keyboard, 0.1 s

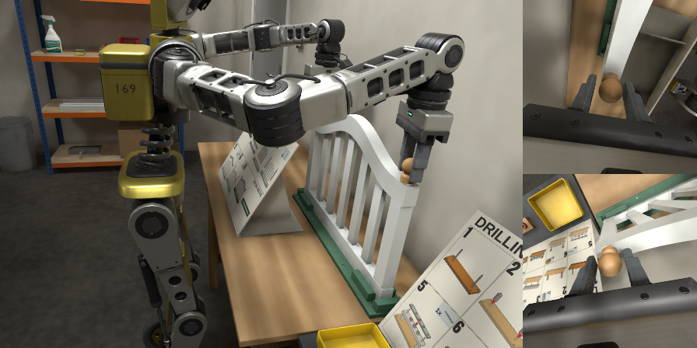R 292 268 638, 0 100 0, -4 0 100, 41. L 190 268 1083, 0 100 0, -97 0 -25, 41. Base. Camera 588, 2 41 91, 100 -5 0

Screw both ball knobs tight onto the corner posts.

R> q12 L> q12
